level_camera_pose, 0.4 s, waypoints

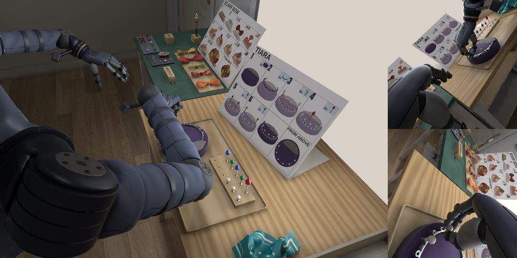R -73 667 808, 33 94 5, 2 -6 100, 6, tips 15 36 124, 24 56 125, 7 57 125, -10 41 60, -21 40 54. L -314 593 951, 34 94 -8, -91 35 22, 96, tips 15 12 123, 21 -106 124, 4 -106 125, -13 -107 122, -28 -104 102. Base. Camera 738, 0 66 75, 100 -1 0
R482667452533594505502494600006t500500500i500500500m500500500r500500500l500500500 L422648488534594492409535522096t500500500i500500500m500500500r500500500l500500500 B500500500

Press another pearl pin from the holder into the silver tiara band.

R482664455515599502502498600015t500496500i500505500m500504500r500500502l500500501
